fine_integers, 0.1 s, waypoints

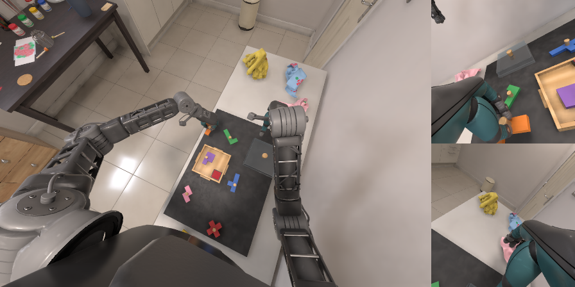R 527 -55 311, 0 0 -100, 100 0 0, 96, tips 15 -12 123, 21 106 124, 4 106 125, -13 107 122. L 487 182 113, 0 0 -100, -31 95 0, 7, tips 15 -33 124, 24 -55 125, 6 -55 126, -10 -42 60. Camera 207 21 824, 28 13 -95, 41 -91 0
52733,-5464,31052,-22201,-22215,-5,9600,1493,-1201,12307,2112,10563,12425,394,10632,12533,-1255,10666,12163,48694,18172,11323,-4860,31034,-8,670,1530,-3333,12414,2351,-5480,12531,617,-5527,12568,-1039,-4159,5971

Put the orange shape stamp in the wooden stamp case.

52719,-5468,31056,-22206,-22221,3,9600,1492,-1200,12307,2112,10562,12425,393,10631,12533,-1256,10666,12164,46633,17284,11984,-8476,30275,-68,0,1530,-4033,12214,2325,-5345,12490,595,-5222,12416,-1039,-4259,5771
